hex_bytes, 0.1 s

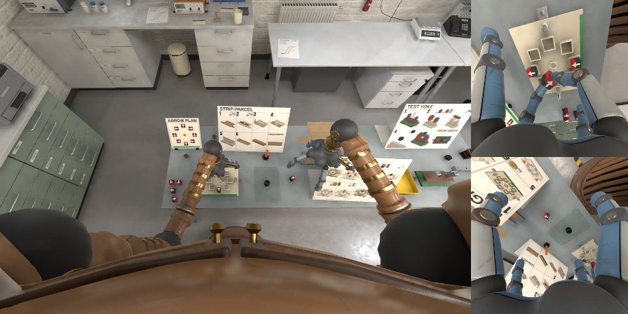R 362 809 364, 0 100 0, -100 0 0, 195, tips 0 -110 179, 109 0 179, 0 109 179, -109 0 179. L -99 999 401, 0 100 0, 54 0 -84, 18, tips 0 18 178, 124 0 174, 0 -20 179, -117 0 177. Base. Head 0 63. Camera 1106, 0 89 45, 100 0 0

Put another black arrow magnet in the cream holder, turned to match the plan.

80080080080080080000080080080080080080080080080080080080086184A7FD8047F88E7FBC80080080080080080080A80D7F3800800800800800800800800
